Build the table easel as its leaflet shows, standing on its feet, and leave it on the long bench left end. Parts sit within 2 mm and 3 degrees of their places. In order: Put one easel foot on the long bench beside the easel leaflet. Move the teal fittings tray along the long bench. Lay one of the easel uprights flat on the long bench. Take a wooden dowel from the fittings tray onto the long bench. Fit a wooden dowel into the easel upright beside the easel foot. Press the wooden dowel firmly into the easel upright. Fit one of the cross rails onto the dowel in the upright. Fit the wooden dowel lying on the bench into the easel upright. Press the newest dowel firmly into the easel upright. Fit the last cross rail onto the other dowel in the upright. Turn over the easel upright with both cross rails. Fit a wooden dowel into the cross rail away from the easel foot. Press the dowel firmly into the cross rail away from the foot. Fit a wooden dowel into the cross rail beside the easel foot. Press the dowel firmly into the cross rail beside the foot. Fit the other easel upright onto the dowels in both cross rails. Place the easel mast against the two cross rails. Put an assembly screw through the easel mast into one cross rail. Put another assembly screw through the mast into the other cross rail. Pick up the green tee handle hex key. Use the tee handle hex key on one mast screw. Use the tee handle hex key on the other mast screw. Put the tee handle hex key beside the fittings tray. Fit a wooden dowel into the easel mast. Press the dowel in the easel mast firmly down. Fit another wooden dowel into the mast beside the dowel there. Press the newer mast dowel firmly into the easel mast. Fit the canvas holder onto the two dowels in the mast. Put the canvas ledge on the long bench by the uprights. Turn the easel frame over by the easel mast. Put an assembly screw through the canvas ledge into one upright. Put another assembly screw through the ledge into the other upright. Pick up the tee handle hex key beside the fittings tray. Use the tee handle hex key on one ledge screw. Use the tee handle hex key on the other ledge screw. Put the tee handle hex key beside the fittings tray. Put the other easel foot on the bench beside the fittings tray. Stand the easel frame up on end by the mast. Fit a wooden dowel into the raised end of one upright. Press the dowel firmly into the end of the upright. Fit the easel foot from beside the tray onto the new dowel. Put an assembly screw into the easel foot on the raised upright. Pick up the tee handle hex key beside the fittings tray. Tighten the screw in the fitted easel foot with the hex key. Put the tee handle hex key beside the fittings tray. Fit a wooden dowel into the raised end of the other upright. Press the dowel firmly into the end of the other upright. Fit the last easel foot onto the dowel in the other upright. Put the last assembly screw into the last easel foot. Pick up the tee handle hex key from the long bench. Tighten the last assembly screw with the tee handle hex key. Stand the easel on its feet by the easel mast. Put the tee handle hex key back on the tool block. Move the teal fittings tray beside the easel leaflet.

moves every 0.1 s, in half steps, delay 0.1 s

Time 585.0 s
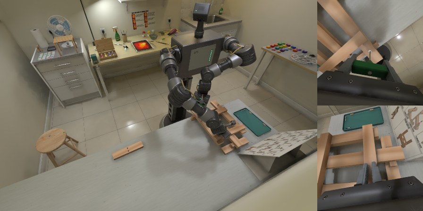C546 R615718388557576531548499412012e526631394 L574704439501600502412500547075e626602447

L502466498498496500500
L511462504498480500500
L525466509500460500500
R500510502 L540480515502436500500
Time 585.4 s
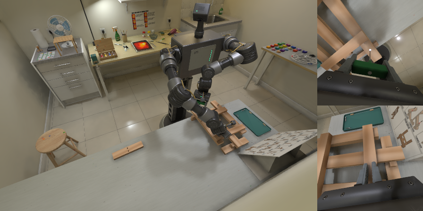C546 R615718388557576531548500412012e526632394 L576698440501600501408500538075e629598448

R500502502 L551490519502418500500
R500486502 L555496522500408500500
R499468504 L553496524500406500500e560506503
R493454517 L550494525500404500500
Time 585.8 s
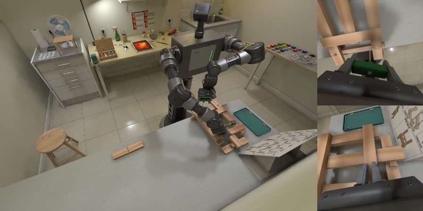C546 R615717389557576531548500412012e526631394 L584696443499600501400500492075e639599447

R482458542 L550492527500404500500
R469470570 L552494526500402498500
R459484592 L552496526502404498500
R450490609500500500500 L551496523502404500500
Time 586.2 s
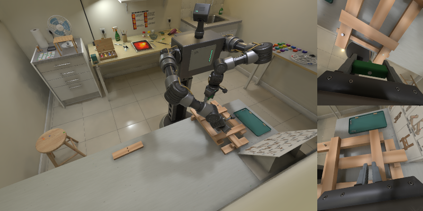C546 R612709396557577530547500412012e519625393 L594695448499600500427499432075e650601449

R446494618 L551496523500404500500e552498513
R449498617 L552496526500404498500e548494515
R454504610 L554496526500404498500e550494517
R465516585 L556496526500404500500e555498520
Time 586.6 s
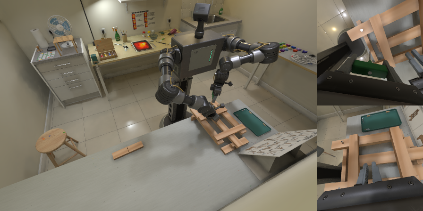C546 R601708421557577530547499412012e506625393 L606694454499600500492500400075e664601452

R475526561 L557496524500404500500e553496522
R486532534 L557496524500404500500e551494523
R491532517 L553498524502408500500e546494525
L545502522502420500500
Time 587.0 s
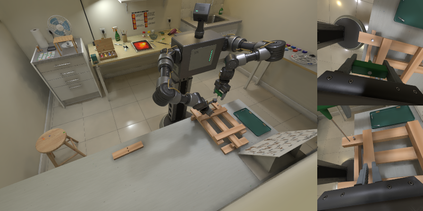C546 R596713431557577530547500412012e504630393 L617693459499600499555499416075e674600457

R498508502 L536508517500434500500
L523522510500456500500
L511530504500476500500
L504530503500490498500
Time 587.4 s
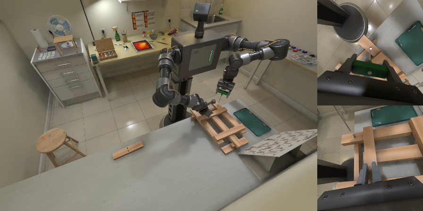C546 R596714432557577530547500412012e504631393 L623695461499600499582500443075e678601459

L502522500
R500500500 L500510502500500500500
hold
hold
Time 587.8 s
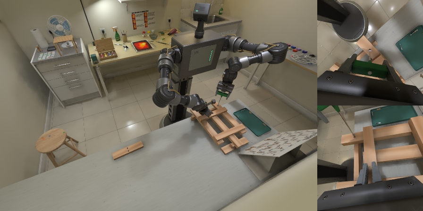C546 R596715432557577530547500412012e504631393 L623700462500600499585499447075e679606458

L500500500
hold
hold
hold
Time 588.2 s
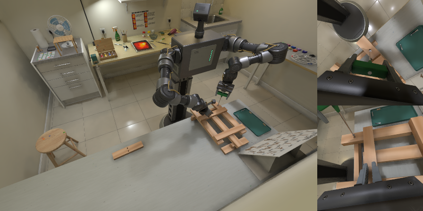C546 R596715432557577530547500412012e504631393 L623700462500600499585500447075e678606458

L500498502
hold
hold
L498500500
hold
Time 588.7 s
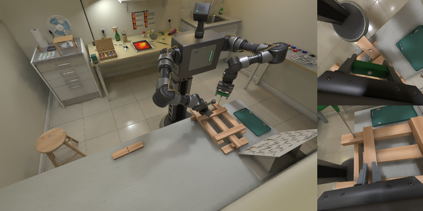C546 R596715432557577530547500412012e504631393 L623700462500600499585500447075e678605458

hold
R500504500
R500508500
R500514500
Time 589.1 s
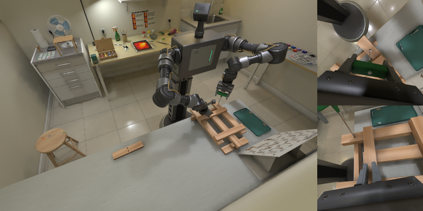C546 R596715432557577530547500412012e504631393 L623700462500600499585500447075e678606458

R500516500
R500516500
R500514500
R500512500
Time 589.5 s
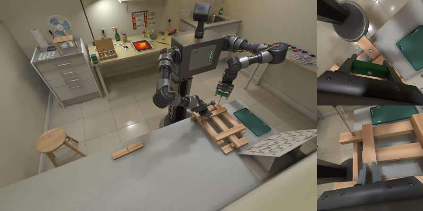C546 R596717432557576531547500412012e505633393 L623700462500600499585500447075e678606458

R500514500
hold
hold
L503500494
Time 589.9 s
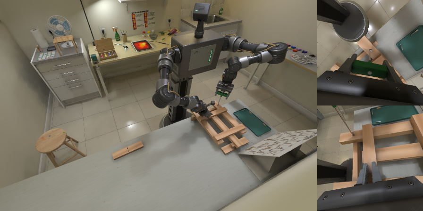C546 R596717432557576531547499412012e504633394 L623700462500600499585499447075e678606457

L505502493498500502500
L505504493
L505506497
L502508498
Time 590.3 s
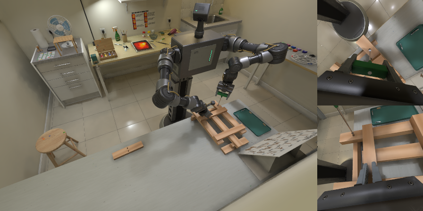C546 R596717432558576531547500412012e504634394 L624700461499600498585499447075e679606458

L500508498500502500500
L500508498500516500500
L501506496500530500500
L503504496500540500500
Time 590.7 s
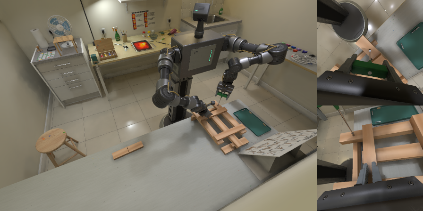C546 R596717432558576531547499412012e504634394 L624701461499600498579500438075e680608458

L503504496500542500500
L503504496500544500500
L503502496498544500500
L503502496498542500500
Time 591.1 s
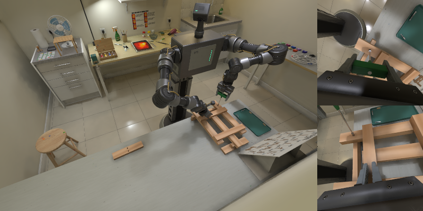C546 R596717432558576531547499412012e504634394 L624701461498600499557500418075e680608458

L503502496500542500500e500498502
Re508502499 L503502496500542500500
L503502496500544500500
L503502496500544500500
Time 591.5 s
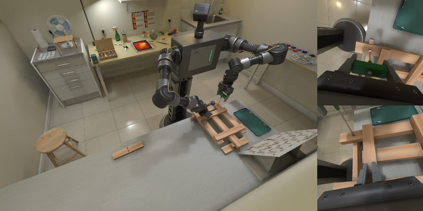C546 R596717432558576531547499412012e504633393 L624701461498600499536500407075e681608459

L503502496498544500500
L501502496498544500500
L501502496500548500500
L501504496500568500500
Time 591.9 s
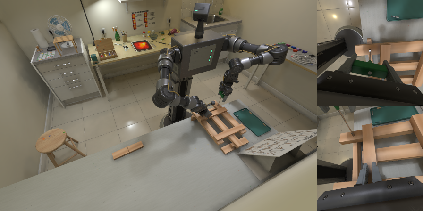C546 R596717432558576531547499412012e504633393 L624701461498600500506500400075e681609459

L501506496500592500500e500502498
L501506496500608500500
L501506496500612500500e491486496
L501506496500614502500e488478498
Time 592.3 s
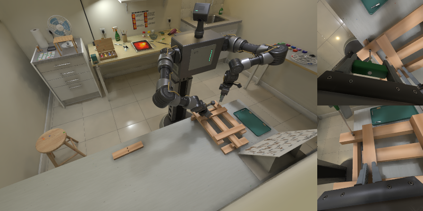C546 R596717432558576531547499412012e504633393 L624701460498600501447500415075e681609459

L501506496500612502500
L498508498500614500500
L498508498500614500500e487500492
L498506498500612500500e483498493
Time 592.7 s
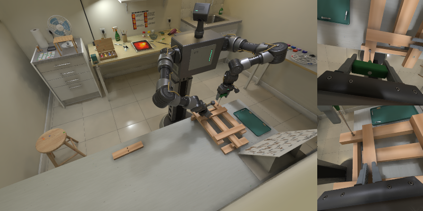C546 R596717432558576531547499412012e504633393 L623701460499600503403500476075e679606458

L498506500500612500500
L498506500500612500500
L500506502500612500500
L500506502500614500500e487500494
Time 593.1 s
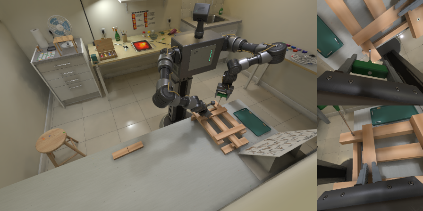C546 R596717432558576531547499412012e504633393 L623701460501600503413500549075e677605457

L502506502500614500500
L502506502502614500500
L502506500502614500500e492502497
L502506500500614500500
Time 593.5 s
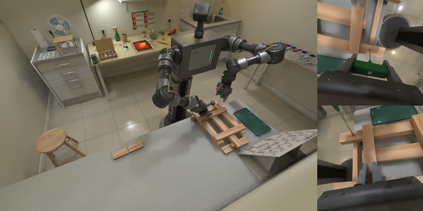C546 R596717432558576531547499412012e504633393 L622702460502600501482499598075e675605456

L504506503500612500500
L504506503500612500500
L504506501500612498500e494504497
L504506501500612498500
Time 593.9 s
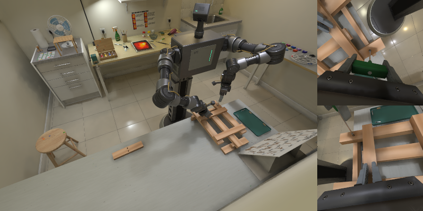C546 R596717432558576531547499412012e504633393 L622702461502600499555499584075e675606456

L506506501500612500500
L506506499500614500500e506508503
L506506499500606500500
L504506499500570500500
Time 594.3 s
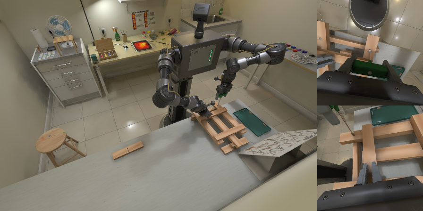C546 R596717432558576531547499412012e504633393 L623702462501600498595499532075e676606456

L502506498500530500500
L503506496500508498500
hold
hold
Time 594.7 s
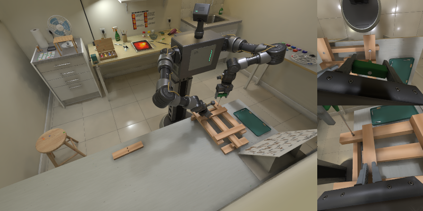C546 R596717432558576530547499412012e504633393 L623702462501600498599499511075e677607457

L503500496
L503494496500498500500
L503490496
L503486496498490500500
L500492498498454498500
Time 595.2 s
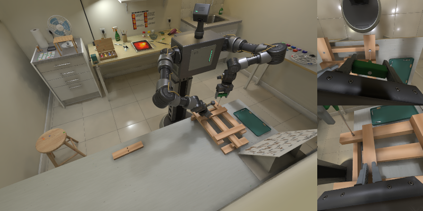C546 R596717432557576531547500412012e504633393 L623701461501600499599499512075e677605457

L498498498500414500500e489488496
L498500498500390500500
L499500496500384500500
L501502496500384500500
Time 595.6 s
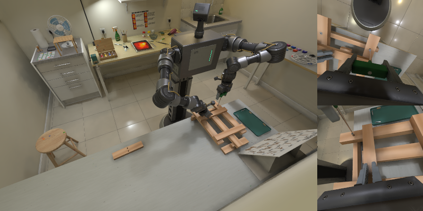C546 R596717432558576531547500412012e504633393 L622700461502600499576499565075e675603456

L501500496500382500500e492496501
L499500496500382500500
L499500496500382500500
L501500496500382500500
